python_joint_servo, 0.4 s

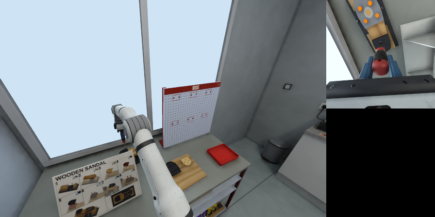R joints -9 50 56 0 73 106, 752 113 287, 1 1 -100, -99 13 -1, 31. Torso joints 560. Base. Camera 8 112 843, 82 -38 -43, -42 -91 0
arm.servo_j([-0.160, 0.878, 0.973, 0.004, 1.277, 1.856])
arm.gripper.move(0.031)
torso.move(0.560)
base.move(0.000, 0.000, 0.000)

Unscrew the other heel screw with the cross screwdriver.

arm.servo_j([-0.160, 0.880, 0.983, 0.003, 1.266, 1.856])
arm.gripper.move(0.022)
